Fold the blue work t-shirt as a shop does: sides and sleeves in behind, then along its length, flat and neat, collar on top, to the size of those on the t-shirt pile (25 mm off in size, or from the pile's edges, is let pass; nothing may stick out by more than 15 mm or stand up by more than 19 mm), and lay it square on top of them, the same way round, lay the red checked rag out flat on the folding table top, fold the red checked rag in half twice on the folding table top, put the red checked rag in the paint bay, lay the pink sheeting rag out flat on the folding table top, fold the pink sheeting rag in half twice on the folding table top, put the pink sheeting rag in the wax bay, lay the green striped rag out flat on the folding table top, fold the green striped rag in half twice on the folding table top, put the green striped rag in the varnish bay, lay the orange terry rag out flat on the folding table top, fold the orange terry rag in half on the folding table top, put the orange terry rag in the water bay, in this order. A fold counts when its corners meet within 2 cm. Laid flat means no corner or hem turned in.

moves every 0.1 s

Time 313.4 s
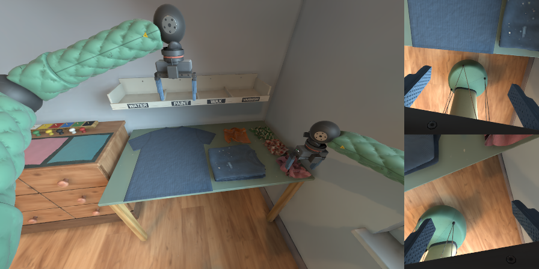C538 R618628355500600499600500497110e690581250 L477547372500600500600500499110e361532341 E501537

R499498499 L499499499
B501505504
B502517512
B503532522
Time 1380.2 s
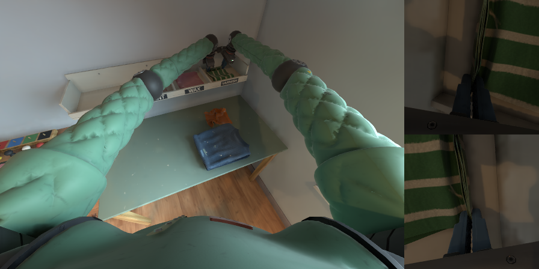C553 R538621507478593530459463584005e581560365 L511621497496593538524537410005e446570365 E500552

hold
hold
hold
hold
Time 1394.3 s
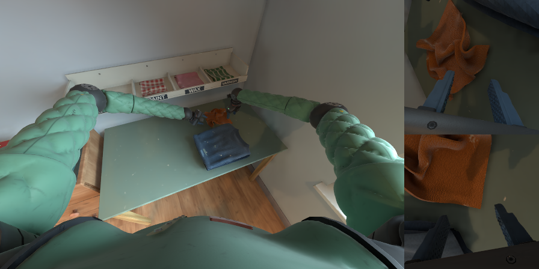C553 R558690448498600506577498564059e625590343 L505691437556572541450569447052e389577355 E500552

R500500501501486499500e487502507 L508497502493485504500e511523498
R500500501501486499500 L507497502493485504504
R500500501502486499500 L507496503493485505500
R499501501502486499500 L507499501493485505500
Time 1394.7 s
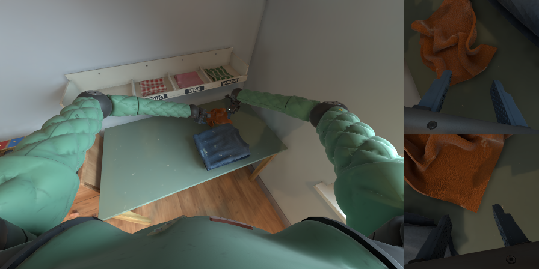C553 R558690449498600508561495579059e625589344 L509690439541580544460559430056e391584354 E500552

R499501501501485499500 L506500501493485504500
R499501500500485499497 L505500502493485503505
R500501500500485499507 L505499503494484503500
R500501500500485498500 L504501503494484503503
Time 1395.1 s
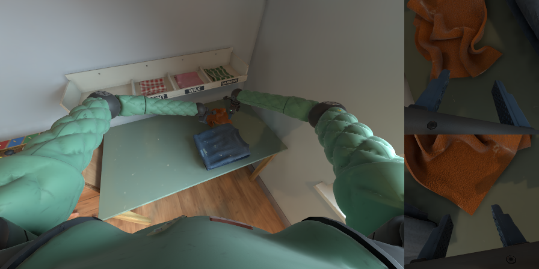C553 R558692449497600507541495591056e624589344 L511691440527586543476549416064e398586356 E500552

R500501501500484498500e483503508 L505501502493484503500
R500502501500484499500 L504502502493484503500
R500502501500484499500 L506503502494484503500
R499503501501485498497 L504504502494484503505
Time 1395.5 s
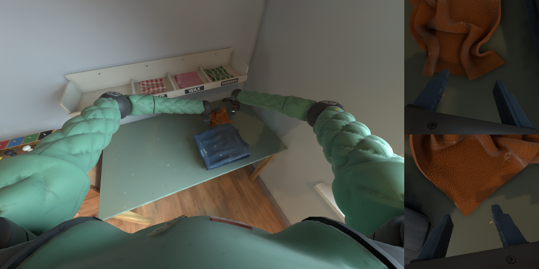C553 R558693450498600507518494598056e622589345 L514693442513591539496540408069e407588358 E500552

R499503501501485498500 L504503502493484503500e533506504
R499504500500485499500 L503504502493485503500
R499504501500484499500 L501504503494485503500
R498505502500484498500 L500505502494484503504
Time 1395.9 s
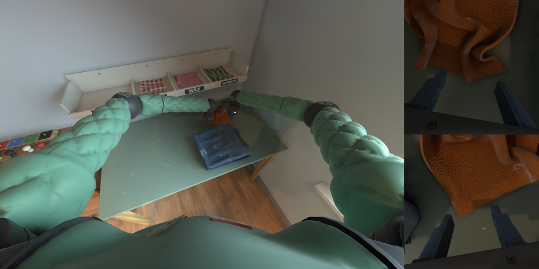C553 R558696451498600506494494600053e619590345 L514695444501595531516530406073e418589359 E500552

R498507502499484498500 L500506503494485502500
R499509501498485498497 L500509502494487501500
R498511501498485498507e471511509 L499513501493488501500
R499512501498486498500e469511510 L499515501493489501500
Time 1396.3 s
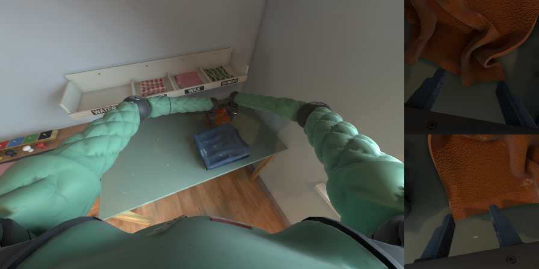C553 R557702452499600503471497596050e614592347 L515701445494598520534521408073e427593359 E500552

R500512501498491498500 L499514500495493500500
R499511499 L499511499496497499504
R499509499499499500500 L499509498497499498500
R499508499 L499507499498500499500
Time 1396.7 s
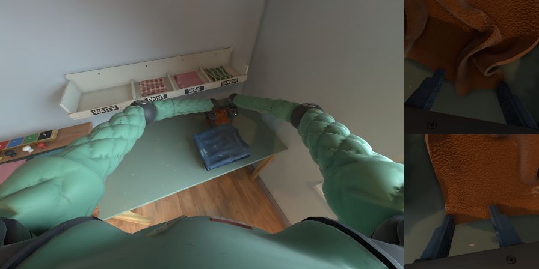C553 R558707452500600501466500594050e609595348 L515706445494599514539515409077e432598357 E500552

R498506498500500499500 L499505499498501499500
R500504498 L499502499498500499497
R500501499
hold
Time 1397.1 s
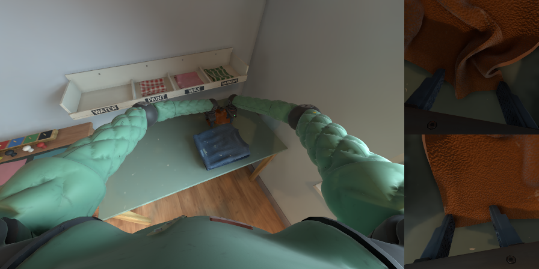C553 R558709453501600501466500594050e607597349 L515708445495599511539512409074e434600357 E500552

hold
hold
L499499499
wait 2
R500501498500500500493 L499499499500500500493
hold
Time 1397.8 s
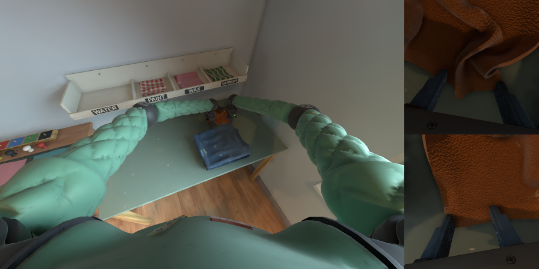C553 R558709453501600500465500594046e607597349 L515708445495599511539512409067e435600357 E500552

L500499499
hold
R500501498500500500495 L499499499501500500492
hold
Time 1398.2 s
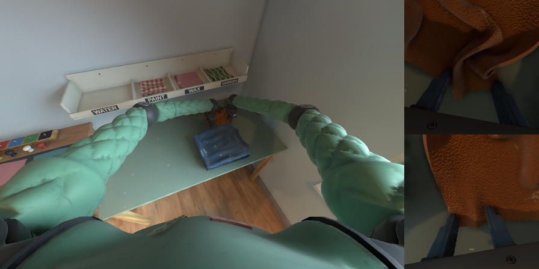C553 R558709453500600501465500594039e607597349 L515708445495599511539512409059e435600357 E500552

L499499499
hold
R500501498500501499494 L499499499500500500493
hold
L500499499
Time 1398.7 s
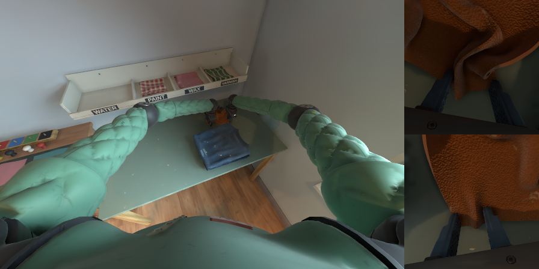C553 R558709453501600501466500594033e607597349 L515708446496599511539512409052e435600357 E500552

hold
hold
L499499499
R500501498500500500505
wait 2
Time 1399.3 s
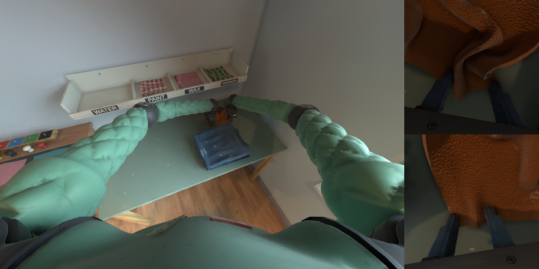C553 R558709453501600501466500594038e607597349 L515708446495599511539512409052e435600357 E500552

R500501498499500500496
hold
hold
hold
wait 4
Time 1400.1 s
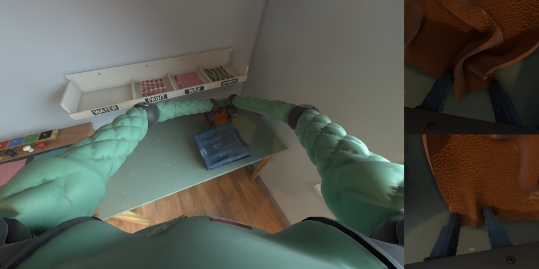C553 R558709453500600500466500594034e607597349 L515708446495599511539512409052e435600357 E500552

R500501498500500499504
hold
hold
R500501498500500500496
hold
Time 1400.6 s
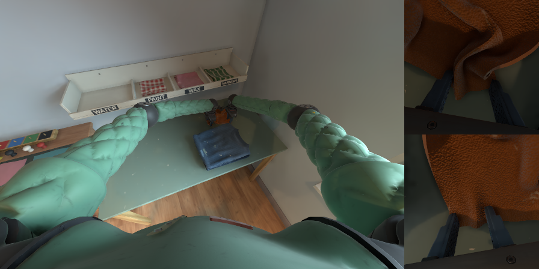C553 R558709453501600500466500594038e607597349 L515708446495599511539512409052e435600357 E500552

hold
hold
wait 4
R500501498500500500504
hold
